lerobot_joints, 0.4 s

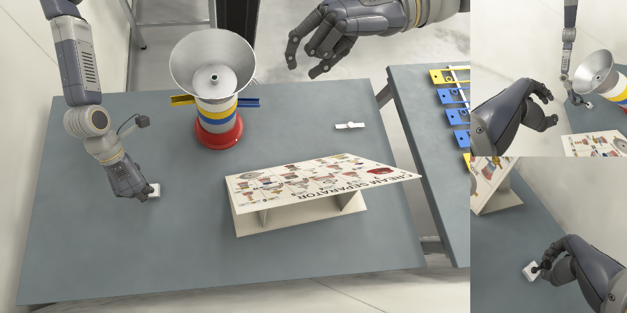R joints 20 59 -90 34 95 -31 -36, 653 -133 98, 0 0 -100, 79 61 0, 16, tips 15 29 124, 24 59 126, 6 61 125, -10 40 62, -21 40 57. L joints 78 69 -73 101 123 -66 -78, 461 201 452, 43 -39 -81, 0 90 -44, 30, tips 15 -24 124, 24 -69 125, 6 -70 125, -10 -41 66, -21 -39 60. Torso joints 744. Base. Camera 760 130 791, -33 -4 -94, -18 98 2
{"right_j1.pos": 20.1, "right_j2.pos": 58.8, "right_j3.pos": -89.8, "right_j4.pos": 33.6, "right_j5.pos": 94.7, "right_j6.pos": -31.2, "right_j7.pos": -36.2, "right_grip.pos": 17, "right_thumb_x.pos": 14.9, "right_thumb_y.pos": 29.1, "right_thumb_z.pos": 124.4, "right_index_x.pos": 24.3, "right_index_y.pos": 58.9, "right_index_z.pos": 125.8, "right_middle_x.pos": 6.1, "right_middle_y.pos": 61.4, "right_middle_z.pos": 125.3, "right_ring_x.pos": -10.0, "right_ring_y.pos": 40.3, "right_ring_z.pos": 62.5, "right_little_x.pos": -20.9, "right_little_y.pos": 39.8, "right_little_z.pos": 56.6, "left_j1.pos": 77.8, "left_j2.pos": 68.6, "left_j3.pos": -72.7, "left_j4.pos": 101.1, "left_j5.pos": 123.1, "left_j6.pos": -65.9, "left_j7.pos": -78.2, "left_grip.pos": 32, "left_thumb_x.pos": 15.4, "left_thumb_y.pos": -24.1, "left_thumb_z.pos": 124.3, "left_index_x.pos": 24.1, "left_index_y.pos": -69.3, "left_index_z.pos": 125.2, "left_middle_x.pos": 5.9, "left_middle_y.pos": -69.6, "left_middle_z.pos": 125.3, "left_ring_x.pos": -9.9, "left_ring_y.pos": -40.6, "left_ring_z.pos": 66.3, "left_little_x.pos": -20.9, "left_little_y.pos": -39.4, "left_little_z.pos": 59.6, "t1.pos": 744.2, "forward.pos": 0.0, "left.pos": 0.0, "turn_left.pos": 0.0}

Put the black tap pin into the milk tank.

{"right_j1.pos": 23.9, "right_j2.pos": 62.9, "right_j3.pos": -94.4, "right_j4.pos": 41.3, "right_j5.pos": 92.3, "right_j6.pos": -32.4, "right_j7.pos": -28.0, "right_grip.pos": 1, "right_thumb_x.pos": 15.9, "right_thumb_y.pos": 42.3, "right_thumb_z.pos": 120.5, "right_index_x.pos": 22.5, "right_index_y.pos": 51.8, "right_index_z.pos": 122.9, "right_middle_x.pos": 6.1, "right_middle_y.pos": 54.4, "right_middle_z.pos": 122.5, "right_ring_x.pos": -10.0, "right_ring_y.pos": 40.3, "right_ring_z.pos": 59.5, "right_little_x.pos": -21.2, "right_little_y.pos": 40.8, "right_little_z.pos": 53.3, "left_j1.pos": 77.8, "left_j2.pos": 68.5, "left_j3.pos": -72.8, "left_j4.pos": 101.2, "left_j5.pos": 123.1, "left_j6.pos": -65.9, "left_j7.pos": -78.2, "left_grip.pos": 31, "left_thumb_x.pos": 15.5, "left_thumb_y.pos": -24.1, "left_thumb_z.pos": 124.3, "left_index_x.pos": 24.0, "left_index_y.pos": -69.3, "left_index_z.pos": 125.2, "left_middle_x.pos": 5.9, "left_middle_y.pos": -69.7, "left_middle_z.pos": 125.3, "left_ring_x.pos": -9.9, "left_ring_y.pos": -40.6, "left_ring_z.pos": 66.5, "left_little_x.pos": -21.5, "left_little_y.pos": -39.5, "left_little_z.pos": 59.3, "t1.pos": 744.7, "forward.pos": 0.2, "left.pos": -0.2, "turn_left.pos": 0.0}
